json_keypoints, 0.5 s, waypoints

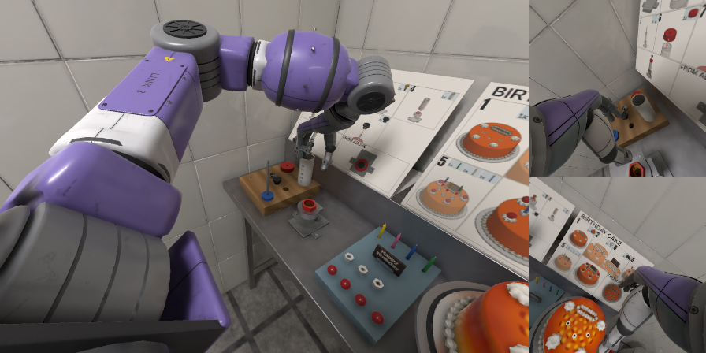R 477 -85 386, 0 0 -100, 100 0 0, 96, tips 15 -12 123, 21 106 124, 4 106 125, -13 107 122. L 499 394 189, -1 0 -100, 4 -100 0, 62, tips 15 -8 124, 23 -86 125, 6 -86 125, -10 -40 66. Base. Head 58 35. Camera 152 74 457, 43 69 -58, 85 -53 0
{"right": {"points": [477.2, -85.4, 505.6, 419.2, -85.3, 385.6, 535.2, -85.3, 385.7], "thumb": [14.9, -11.9, 123.1], "index": [21.1, 105.6, 124.2], "middle": [3.9, 106.2, 125.3], "ring": [-12.5, 106.7, 121.6]}, "left": {"points": [500.3, 394.2, 309.3, 500.9, 352.7, 189.4, 497.2, 434.9, 189.2], "thumb": [14.8, -8.5, 124.1], "index": [23.5, -85.7, 125.2], "middle": [6.2, -85.8, 124.9], "ring": [-10.0, -40.2, 66.2]}, "base": [0.0, 0.0, 0.000], "head": [1.013, 0.618]}

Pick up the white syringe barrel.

{"right": {"points": [477.3, -85.2, 505.6, 419.3, -85.2, 385.6, 535.3, -85.2, 385.6]}, "left": {"points": [542.2, 449.0, 300.4, 518.4, 413.8, 180.6, 565.4, 483.4, 180.2], "thumb": [14.9, -7.5, 124.1], "index": [23.5, -86.3, 125.2], "middle": [6.1, -86.5, 124.9], "ring": [-10.0, -40.3, 66.6]}, "base": [-0.1, -0.3, 0.000]}
